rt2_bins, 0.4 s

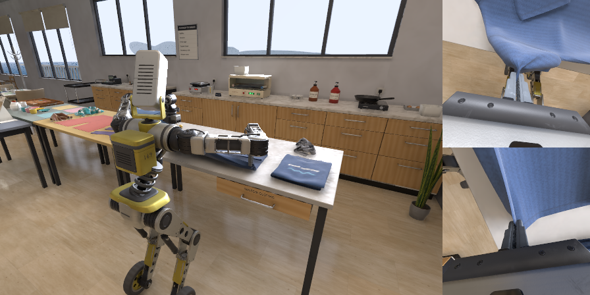R 413 -373 882, 0 0 -100, 100 0 0, 3. L 333 130 1006, 0 0 -100, 0 -100 0, 4. Base. Camera -684 -803 1448, 81 46 -37, 50 -87 1

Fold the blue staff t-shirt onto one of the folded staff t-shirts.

0 137 128 133 128 128 128 251 168 128 131 128 128 128 252 128 128 128
